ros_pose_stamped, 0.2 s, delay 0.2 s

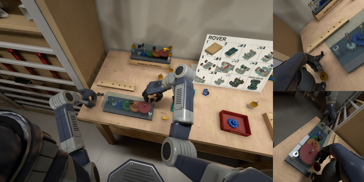R 475 8 82, 0 -1 -100, -8 100 -1, 34, tips 14 22 124, 24 71 125, 6 71 126, -10 40 66, -22 39 60. L 412 346 33, 0 0 -100, -100 1 0, 34, tips 15 -23 125, 24 -71 125, 6 -72 126, -10 -40 66, -21 -39 60. Base. Head 12 55. Camera 104 16 685, 56 12 -82, 21 -98 0
right_pose: {position: {x: 0.4752, y: 0.0076, z: 0.0818}, orientation: {x: -0.038, y: 0.999, z: -0.003, w: 0.002}}
right_gripper: {position: 0.0340}
right_thumb: {thumb_x: 0.0145, thumb_y: 0.0219, thumb_z: 0.1242}
right_index: {index_x: 0.0236, index_y: 0.0709, index_z: 0.1254}
right_middle: {middle_x: 0.0058, middle_y: 0.0709, middle_z: 0.1256}
right_ring: {ring_x: -0.0097, ring_y: 0.0401, ring_z: 0.0659}
right_little: {little_x: -0.0216, little_y: 0.0389, little_z: 0.0597}
left_pose: {position: {x: 0.4124, y: 0.3455, z: 0.0331}, orientation: {x: -0.705, y: 0.710, z: 0.001, w: 0.002}}
left_gripper: {position: 0.0337}
left_thumb: {thumb_x: 0.0150, thumb_y: -0.0226, thumb_z: 0.1247}
left_index: {index_x: 0.0242, index_y: -0.0712, index_z: 0.1253}
left_middle: {middle_x: 0.0060, middle_y: -0.0715, middle_z: 0.1255}
left_ring: {ring_x: -0.0096, ring_y: -0.0400, ring_z: 0.0657}
left_little: {little_x: -0.0214, little_y: -0.0386, little_z: 0.0599}
base: {forward: 0.0000, left: 0.0000, turn_left: 0.000}
head: {pan: 0.209, tilt: 0.961}

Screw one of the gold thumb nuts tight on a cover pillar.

right_pose: {position: {x: 0.4756, y: 0.0071, z: 0.0832}, orientation: {x: -0.172, y: 0.985, z: -0.001, w: 0.000}}
right_gripper: {position: 0.0341}
right_thumb: {thumb_x: 0.0146, thumb_y: 0.0218, thumb_z: 0.1242}
right_middle: {middle_x: 0.0058, middle_y: 0.0711, middle_z: 0.1257}
right_little: {little_x: -0.0215, little_y: 0.0389, little_z: 0.0598}
left_pose: {position: {x: 0.4120, y: 0.3456, z: 0.0333}, orientation: {x: -0.705, y: 0.710, z: 0.001, w: 0.002}}
left_gripper: {position: 0.0339}
left_thumb: {thumb_x: 0.0151, thumb_y: -0.0227, thumb_z: 0.1247}
left_index: {index_x: 0.0242, index_y: -0.0713, index_z: 0.1253}
left_middle: {middle_x: 0.0060, middle_y: -0.0713, middle_z: 0.1257}
left_ring: {ring_x: -0.0096, ring_y: -0.0400, ring_z: 0.0658}
left_little: {little_x: -0.0213, little_y: -0.0386, little_z: 0.0600}
base: {forward: 0.0001, left: 0.0000, turn_left: 0.000}
head: {pan: 0.208, tilt: 0.959}
